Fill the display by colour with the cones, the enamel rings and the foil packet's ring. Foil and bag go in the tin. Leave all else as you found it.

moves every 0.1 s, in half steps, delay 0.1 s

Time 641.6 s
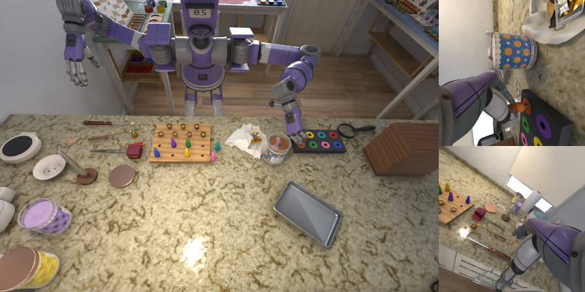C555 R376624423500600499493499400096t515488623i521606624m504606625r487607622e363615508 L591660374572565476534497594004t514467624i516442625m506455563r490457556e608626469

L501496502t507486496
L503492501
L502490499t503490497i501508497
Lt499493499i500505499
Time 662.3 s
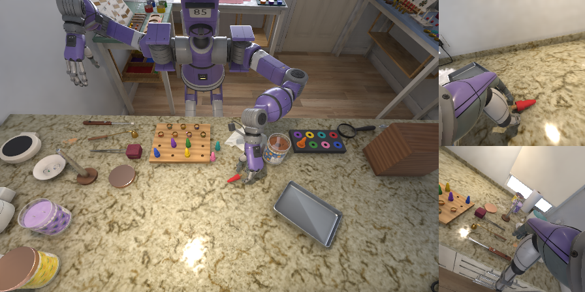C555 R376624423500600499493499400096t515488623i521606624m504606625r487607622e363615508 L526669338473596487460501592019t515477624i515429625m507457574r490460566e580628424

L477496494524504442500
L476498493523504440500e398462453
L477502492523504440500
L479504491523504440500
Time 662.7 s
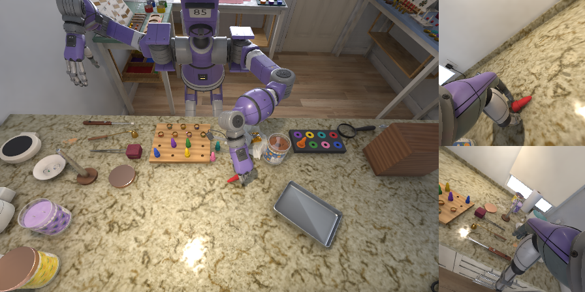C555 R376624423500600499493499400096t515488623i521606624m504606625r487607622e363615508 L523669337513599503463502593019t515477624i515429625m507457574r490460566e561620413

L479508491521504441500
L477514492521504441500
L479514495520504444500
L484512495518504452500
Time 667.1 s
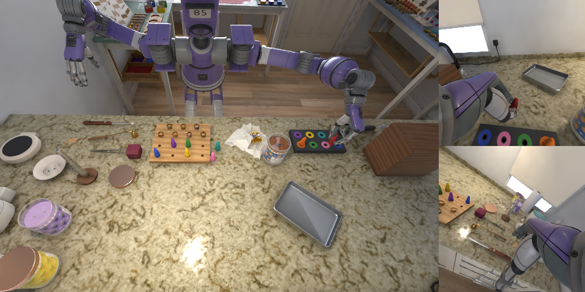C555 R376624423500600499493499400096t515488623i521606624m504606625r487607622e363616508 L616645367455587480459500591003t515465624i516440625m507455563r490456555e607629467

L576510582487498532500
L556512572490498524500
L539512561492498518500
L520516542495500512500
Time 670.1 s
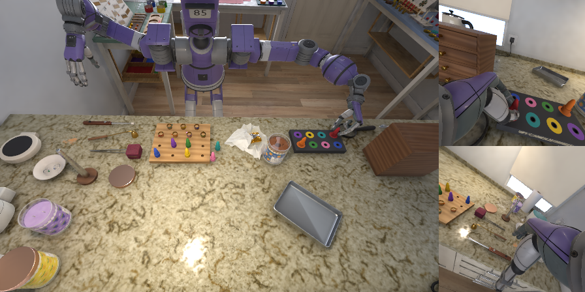C555 R376624423500600499493499400096t515488623i521606624m504606625r487607622e363616508 L635660390436569466457504590010t515471624i515435626m507456563r490457556e609627485

L493426504507500487500m499500506r500501506
L469438496509500484500m500498504
L445460486510500481500m500499504r500501504
L434482483509500479500m500500502r500501503
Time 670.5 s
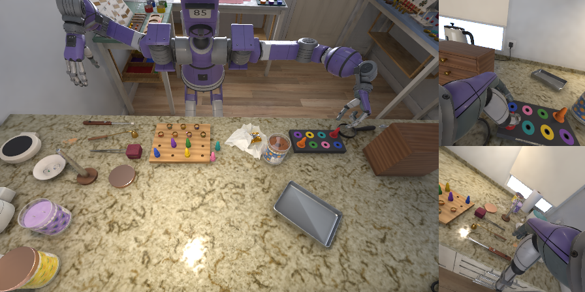C555 R376624423500600499493499400096t515488623i521606624m504606625r487607622e363616508 L633647390441575469457503590019t515477624i515429626m506457571r490459563e609625487

L436498486508500482500m500500502e500496518
L451508490506500490500
L469510494503500494500m500500501
L486510499
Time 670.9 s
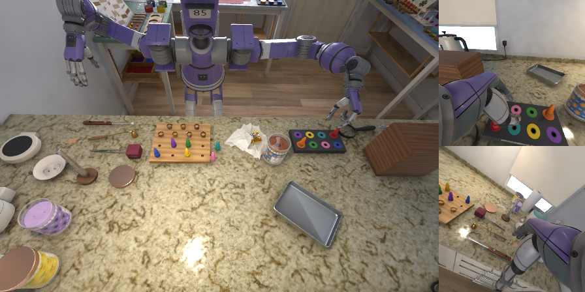C555 R376624423500600499493499400096t515488623i521606624m504606625r487607622e363616508 L621645387451583474457503590020t515478624i515429626m506457573r490460566e609624490

hold
hold
hold
Lt500501500i500498500m500500501
Lt500508502i501490502m499499510
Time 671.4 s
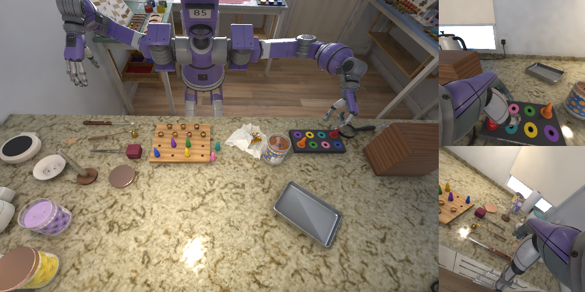C555 R376624423500600499493499400096t515488623i521606624m504606625r487607622e363616508 L619647387452584475457503590020t515478624i515429626m506457574r490460566e609624491

Lt500520502i503480502m498487534
Lt501528500i507472499m497457548
Lt501526497i504478497m499442539
Li506485497m502456518
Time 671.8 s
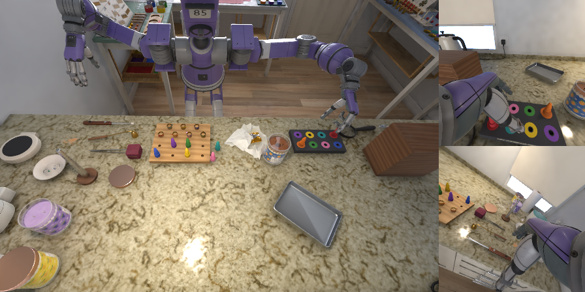C555 R376624423500600499493499400096t515488623i521606624m504606625r487607622e363616508 L619647387452584475457503590066t515500626i520405627m504434617r490460566e609624491

Lt500508498m503476502
Lm502489499
Lm500492500
hold
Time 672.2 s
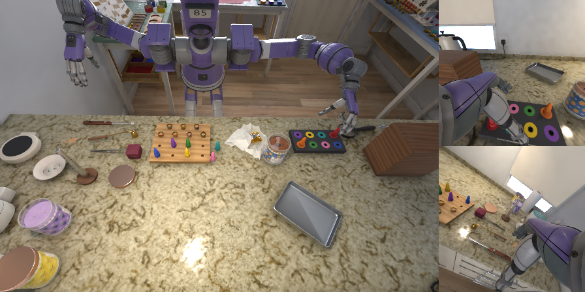C555 R376624423500600499493499400096t515488623i521606624m504606625r487607622e363616508 L619647387452584475457503590096t515512623i524394624m506396625r490460566e609624491

L492496502500502500500t500495501i500505501m500509500
L477486503502504499500t500489501i500511501m500512500
L448478505503508496500t500485501i500512501m500512500
L419480505502514495500t500487500i500511500m500511500
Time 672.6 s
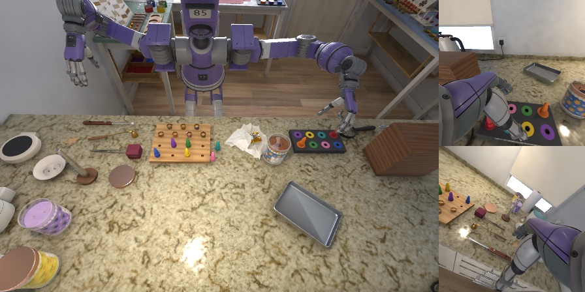C555 R376624423500600499493499400096t515488623i521606624m504606625r487607622e363616508 L616645388452585476459502591086t515504624i524403626m506404625r490460566e609623491

L394484502503518494500t500488500i500511500m500512500
L376484498504524491500t500487500i500511500m500512500
L367486494504528491500t500486500i500511500m500512500
L364490491504528491500t500488500i500511500m500512500
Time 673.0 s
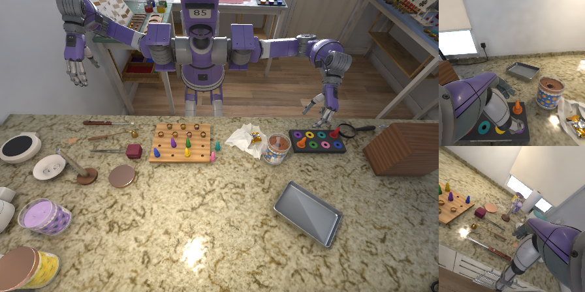C555 R376624423500600499493499400096t515488623i521606624m504606625r487607622e363616508 L592641388455588485473502596057t515488624i524416626m506417625r490460566e609623491

L362490492502530490500t500499500i500504500m500503500
L358488492501534488500t500497499i500503499m500502499r500500499
L361490490502534487500t500501500i500503500m500502500r500500499e493526402
L363498485502534487500t500497500i500505500m500505500r499500500e482522390
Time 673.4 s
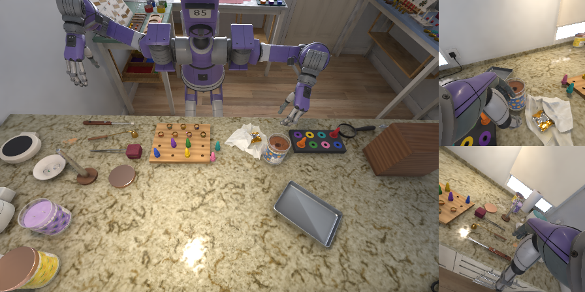C555 R376624423500600499493499400096t515488623i521606624m504606625r487607622e363616508 L563639387461592496496502600043t515482624i524424625m506424625r490460566e609627479

L364500482500536487500t500497500r500500501e469514383
L359502482498538488500t500494500r501500500
L364502482498536488500t500499500i500501500r501500500
L365504481497536486500t500499500i500502500m500501500
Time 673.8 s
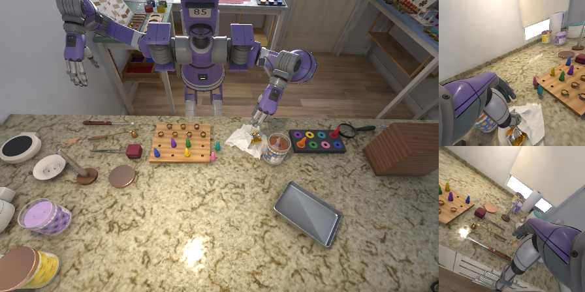C555 R376624423500600499493499400096t515488623i521606624m504606625r487607622e363615508 L534640384470595505522501598034t515477624i524428625m506429625r490460566e603631454

L365500477495536487500i500501500m501500500e425496388
L368496473493536488500m500499500e416486398
L370496472493536488500m500499500e407484407
L371502471493534488500e402486418
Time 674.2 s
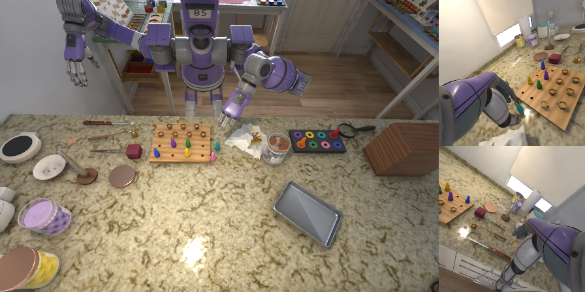C555 R376624423500600499493499400096t515488623i521606624m504606625r487607622e363616508 L506639379482598509547501588034t515478624i524429625m506429625r491460566e587630430

L372508468493532490500e400488431
L370512465491532491500
L368512461491532491500
L369512459492530493500
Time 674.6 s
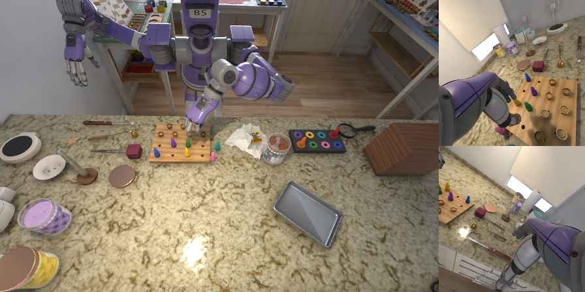C555 R376624423500600499493499400096t515488623i521606624m504606625r487607622e363616508 L479641372492599507567500574034t515477624i524429625m506428625r491460566e564627414

L374514456490526494500
L386518456491522496500
L403522459492518498500
L424528464495514498500
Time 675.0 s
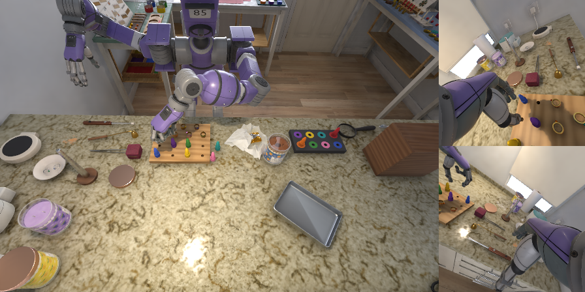C555 R376624423500600499493499400096t515488623i521606624m504606625r487607622e363616508 L453644364499600503580499560034t515477624i524429625m506428625r491460566e538625407

L446532472495510498500e446498501
L473532483496506500500e478502501
L494522492e502502499
hold
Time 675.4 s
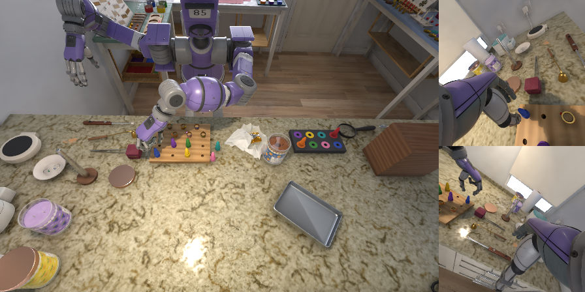C555 R376624423500600499493499400096t515488623i521606624m504606625r487607622e363616508 L443651359500600500584500554034t515477624i524429625m506428625r491460566e525624407

hold
hold
hold
L499526498t500496500i500505500m500505500
L497548499
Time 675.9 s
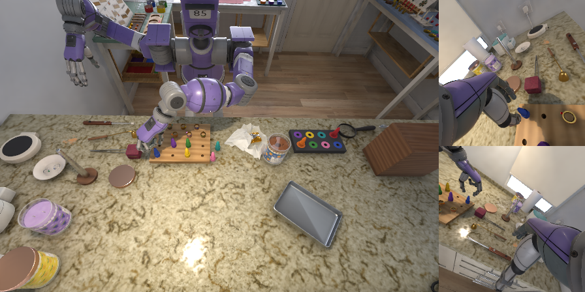C555 R376624423500600499493499400096t515488623i521606624m504606625r487607622e363616508 L443651359500600500584500555034t515477624i524429625m506428625r491460566e526625407

L498552501t500496500i500505500m500505500
L497540504t500496500i500506500m500505500
L499528503i500505500m500505500
L500518500t499497500i500506500m500505500
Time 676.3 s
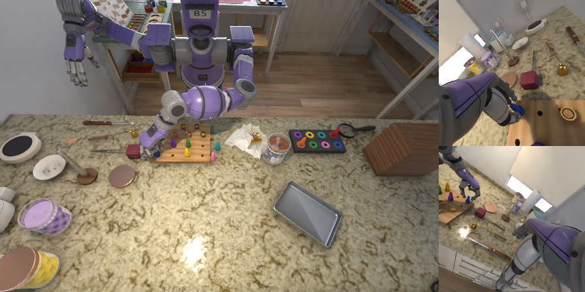C555 R376624423500600499493499400096t515488623i521606624m504606625r487607622e363616508 L443661359500600500584500555023t516473624i524435626m506434625r491460566e527630406

Lt499496500i500506500m500505500
Li500506500m500505500
Lt500496500i500506500m500505500
Lt500496500i500506500m500505500
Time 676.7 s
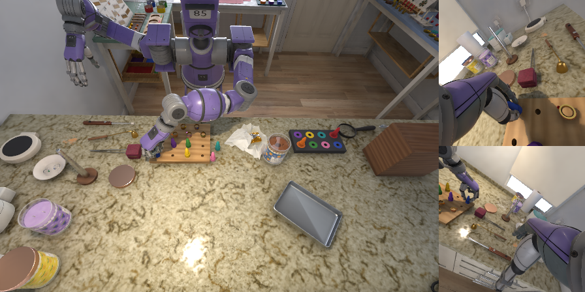C555 R376624423500600499493499400096t515488623i521606624m504606625r487607622e363616508 L443663359500600500584500555013t515469624i524442626m506440625r491460566e527632406

Lt501500500i500502500m500501500
Lt501495498i499503498m500502498
Lt501490497i498504497m500504497r499500497
Lt501487496i498505497m500505497
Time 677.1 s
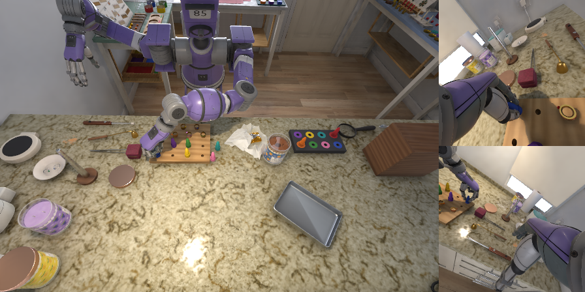C555 R376624423500600499493499400096t515488623i521606624m504606625r487607622e363616508 L443663359500600500584500555010t515469625i524445626m506442626r491460566e527632406

L501498502t501489497r500500497
L501480502i499506498m499506497r500500497
L506458503m499507497
L521436509500494500500r500500497
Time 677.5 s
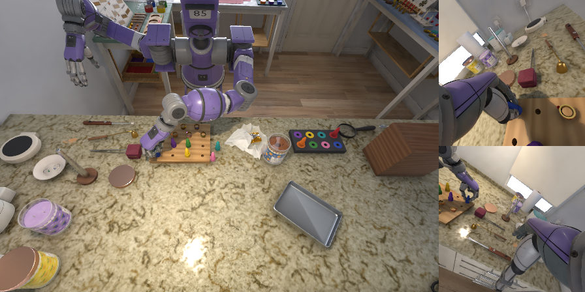C555 R376624423500600499493499400096t515488623i521606624m504606625r487607622e363616508 L443662359500600500584500555009t514467624i524445625m506441625r490460562e527631406

L543424518500488500500
L573426522500484500500r500499497e571462505
L598438527502482499500e594468511
L614452527502480499500
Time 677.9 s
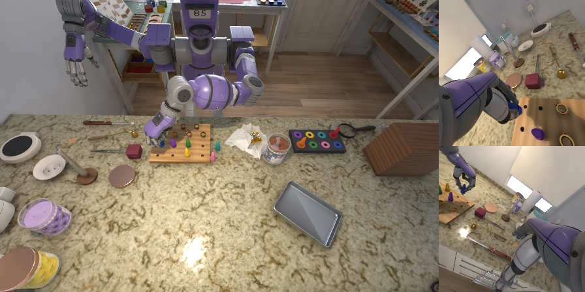C555 R376624423500600499493499400096t515488623i521606624m504606625r487607622e363616508 L452647362499600499579501561008t514467624i524445625m506442625r490460559e536624407

R500500500 L620462529502478499500r500499498
L627466530502476499500
L631474530502476499500
L630482526502474499500e603496549
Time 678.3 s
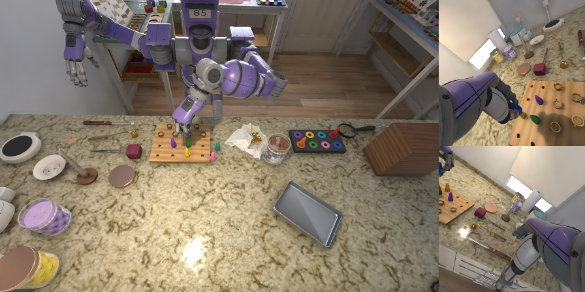C555 R376624423500600499493499400096t515488623i521606624m504606625r487607622e363616508 L477638368499600499569501573008t514467624i524445625m506442625r490458557e558621411

L628490523502474499500
L633494520502472499500
L637498520502472499500
L637500520502472499500
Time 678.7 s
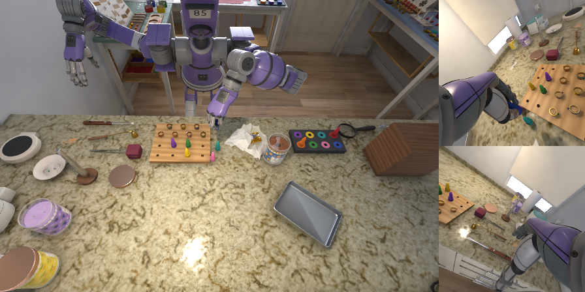C555 R376624423500600499493499400096t515488623i521606624m504606625r487607622e363616508 L504635373499600499553501585008t514467624i524445625m506442625r490458556e579622423

L640498520502470499500e579504585
L635494519502470499500
L635492519502470499500
L631496512502472499500
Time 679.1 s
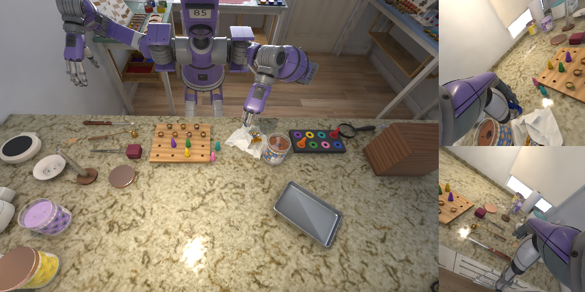C555 R376624423500600499493499400096t515488623i521606624m504606625r487607622e363616508 L534634378499600499534501594008t514467624i524445625m506442625r490458556e595623440

L633500506502472499500
L636504504502470499500
L630506506500472500500
L629506504499472498500e521500557
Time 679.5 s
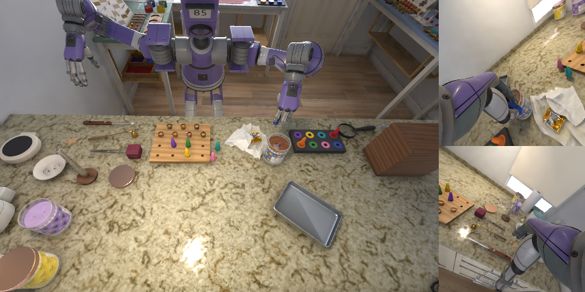C555 R376624423500600499493499400096t515488623i521606624m504606625r487607622e363616508 L562634379499600500513500599008t514467624i524446625m506442625r490458556e603625455

L625504501499474498500e515498544
L631506498499474498500e510498536
L631512496502474499500e506502524
L630516494502476499500e506502515
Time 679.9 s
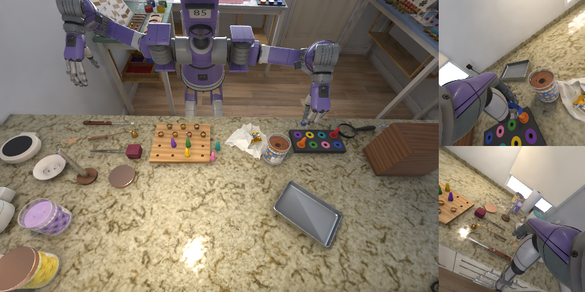C555 R376624423500600499493499400096t515488623i521606624m504606625r487607622e363616508 L590635380499600500494500600007t514467624i524446625m506443625r490458556e607625466

L629520490499478498500e501502506
L624522486499480498500e500502496
L614528484499482498500
L592534485499486498500
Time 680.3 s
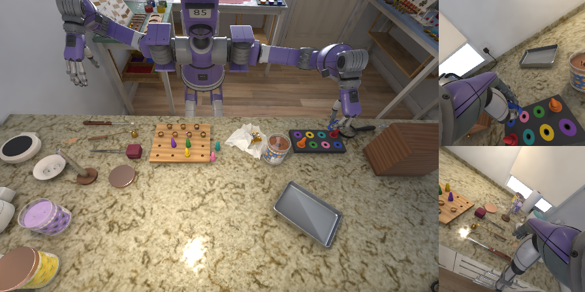C555 R376624423500600499493499400096t515488623i521606624m504606625r487607622e363616508 L617639378499600500477500597007t514467624i524446625m506443625r490458556e607626467

L567540489499490498500
L537536494499494498500
L514530497
L504518498499498498500
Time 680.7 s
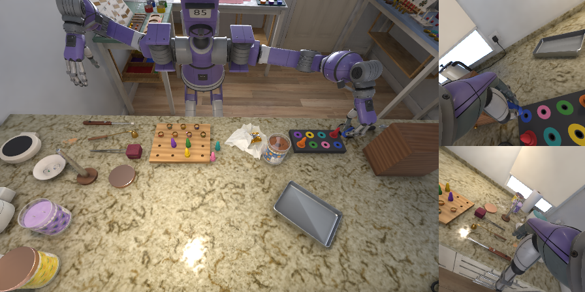C555 R376624423500600499493499400096t515488623i521606624m504606625r487607622e363616508 L633647376499600500470500595007t514467624i524446625m506443625r490458556e607627465

hold
L499500498
hold
hold
hold
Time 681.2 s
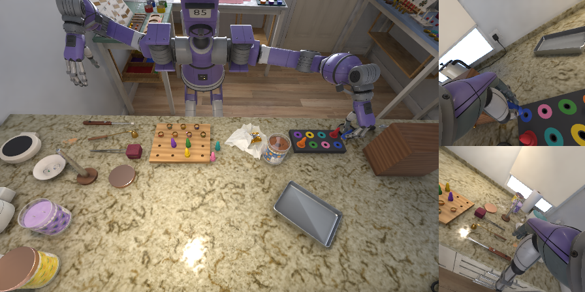C555 R376624423500600499493499400096t515488623i521606624m504606625r487607622e363616508 L633649376500600500469500595007t514467624i524446625m506443625r490458556e607627466

L499510498498500496500
L496522497497500495500
L499528498497500495500
L502528499495500496500
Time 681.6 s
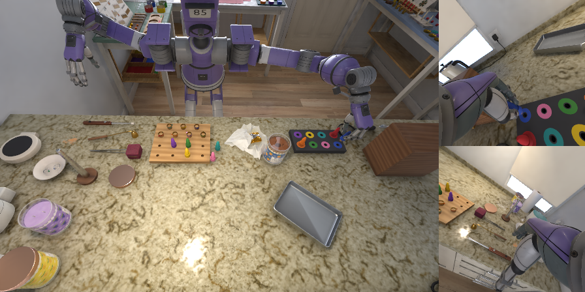C555 R376624423500600499493499400096t515488623i521606624m504606625r487607622e363616508 L633652375502600498469502595007t514467624i524446625m506443625r490458556e607628467

L502528499495500496500
L500524500
L498520501499500498500
L497516499
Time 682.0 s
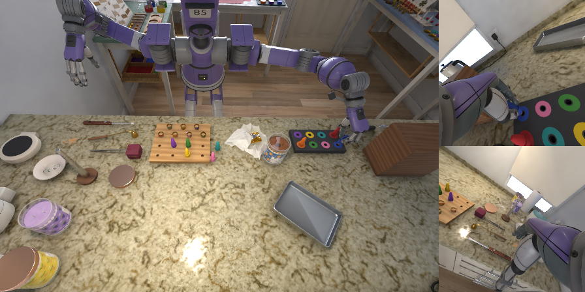C555 R376624423500600499493499400096t515488623i521606624m504606625r487607622e363616508 L633657375505600496469505595007t514467624i524446625m506443625r490458556e608629470

L500512500
L500510500
hold
L500502500
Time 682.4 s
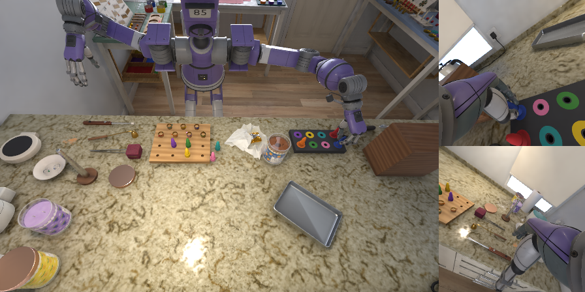C555 R376624423500600499493499400096t515488623i521606624m504606625r487607622e363616508 L633660375505600496469505595007t514467624i524446625m506443625r490458556e608629471

hold
hold
L500506500t501495499i499502499m500502499r500499500
L502512499t499500500i500501500m500501500r500499500
L502510499t500501500i500499500m500499500r500501500
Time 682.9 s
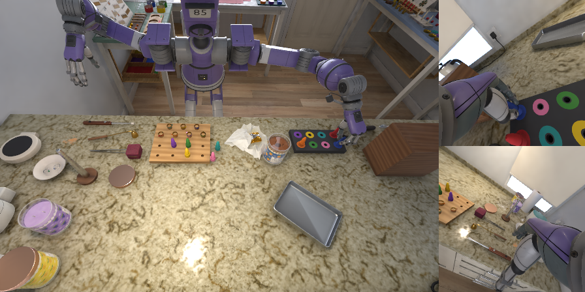C555 R376624423500600499493499400096t515488623i521606624m504606625r487607622e363616508 L633660375505600496469505595008t514467624i524446625m506443625r490458556e608630471

Lt500502500i500498500m500498500r500501500
Lt500502500i500497500m500497500
L502496499t500502500i500497500m500496500
L500476500t501508500i500488500m500488501r500501504
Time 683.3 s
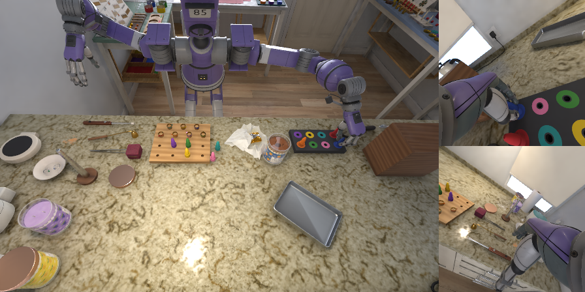C555 R376624423500600499493499400096t515488623i521606624m504606625r487607622e363616508 L633662375505600496469505595012t514470624i524443625m506442624r490458556e608630471

L496454500t501509500i500486500m500488501r500501505
L483438498500504500500t501506500r500501507
L463432495500508500500r500501506
L428436488500514500500
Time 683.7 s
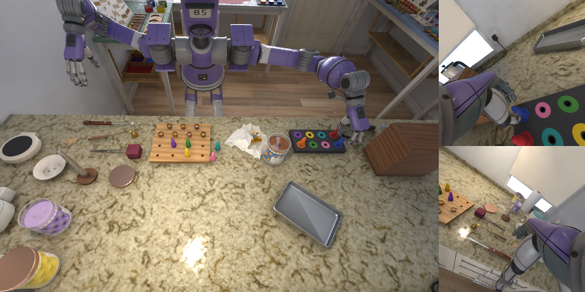C555 R376624423500600499493499400096t515488623i521606624m504606625r487607622e363616508 L632653375505600496470505595033t515478624i524430625m506430625r490459561e608629469

L396446483501518502500e496488480
L373462479503522501500r500500501e495490473
L369476479503522501500m501500500e492496472
L369484479502524504500e490498464
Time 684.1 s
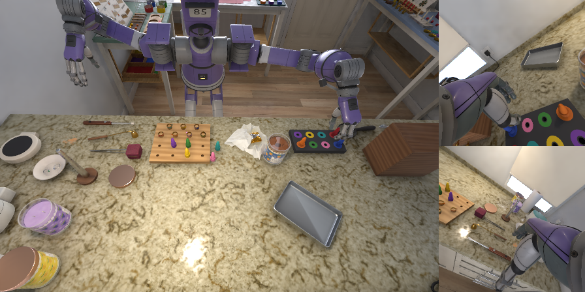C555 R376624423500600499493499400096t515488623i521606624m504606625r487607622e363615508 L612642372505600496482505598034t515478624i524429625m506429626r490460565e607627465

L371486478502528504500
L375492483503528501500
L373494486503528501500
L372494485502528504500
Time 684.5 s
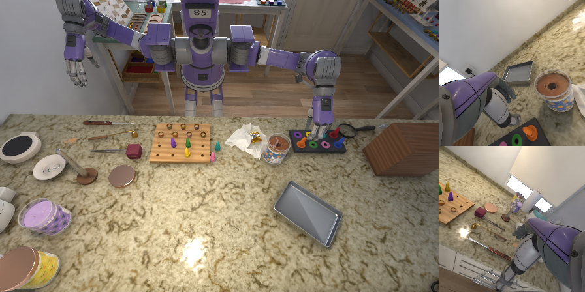C555 R376624423500600499493499400096t515488623i521606624m504606625r487607622e363616508 L584639368503600496501504600034t515478624i524429625m507429626r490460566e604626456

L369494479502530504500e469494437
L366500478502530504500e462494432
L369504479501528502500e457494432
L370510481503528501500e453500432
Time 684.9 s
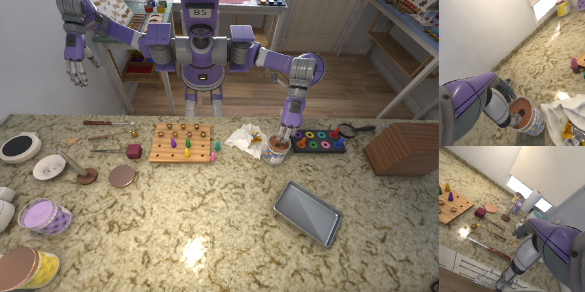C555 R376624423500600499493499400096t515488623i521606624m504606625r487607622e363615508 L556638364501600497522502598034t515478624i524429625m507429626r490460566e598626444

L368512482503528501500e444498430
L365518481501526502500e439502433
L365524481501524502500e438506438
L377532482501522502500
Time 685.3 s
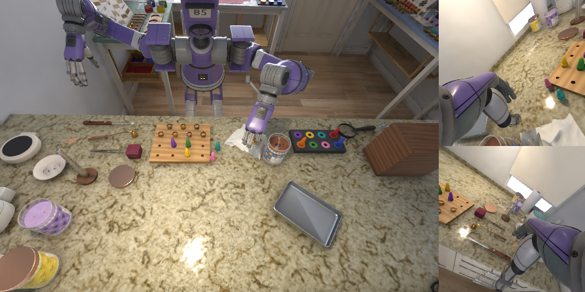C555 R376624423500600499493499400096t515488623i521606624m504606625r487607622e363615508 L528641360501600499541501591034t515478624i524429625m507429626r490460566e586626429

L387534483501520502500
L412538488500514500500
L432544491500512500500
L463538495
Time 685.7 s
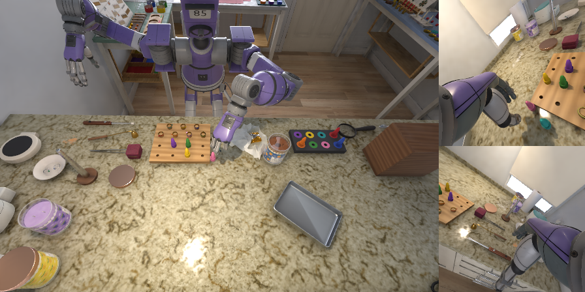C555 R376624423500600499493499400096t515488623i521606624m504606625r487607622e363616508 L504648357500600500554500584034t515478624i524429625m507429626r490460566e573628418

L485528497498504501500
L496514500
L500506500
hold
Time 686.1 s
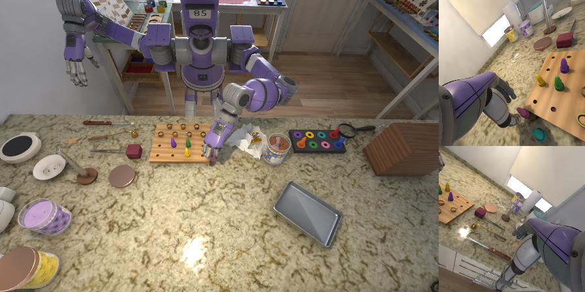C555 R376624423500600499493499400096t515488623i521606624m504606625r487607622e363616508 L499654356500600500557500582034t515478624i524429625m507429626r490460566e570632417

hold
L499518503t500498500i500503500m500503500
L498536505t500495500i500505500m500506500
L498542505
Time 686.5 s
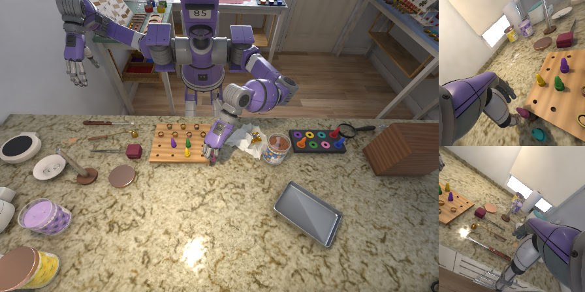C555 R376624423500600499493499400096t515488623i521606624m504606625r487607622e363616508 L499656356500600500557500582033t515478624i524429625m507429626r490460566e570632417

L499536503t500496500i500505500m500506500e508512507
L500526500t500496500i500505500m500506500
L501516502i500505500m500506500
Lt500496500i500505500m500506500
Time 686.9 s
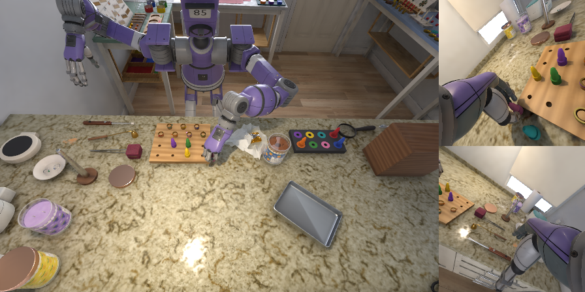C555 R376624423500600499493499400096t515488623i521606624m504606625r487607622e363616508 L498663357500600500557500582021t515472624i524435625m507437626r490460566e572636418

Lt500496500i500505500m500506500
L500500500t500496500i500505500m500506500
Lt500498500i499505500m500504499
Lt500501500i499505500m499501499
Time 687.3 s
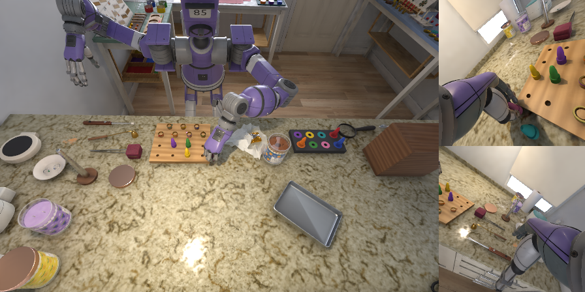C555 R376624423500600499493499400096t515488623i521606624m504606625r487607622e363616508 L498664357500600500557500582011t515469625i524441625m507443626r490460566e572636418

Li500505500
Lt500498500m500502500
Lt500492498i500501499m500504499
L500498500t500490498i499501499r500499498
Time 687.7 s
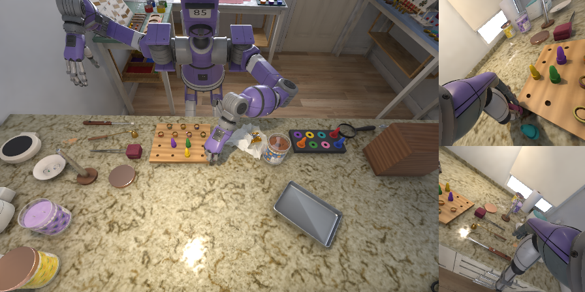C555 R376624423500600499493499400096t515488623i521606624m504606625r487607622e363616508 L499664357500600500557500582010t515471625i524446626m506444626r490460566e572636418

L499482498t501489497i499502498m500504498r500500497
L501458497500498500500m500505497
L511430499500494500500i499504498r500500497
L526408502500488500500m499506497r500500497
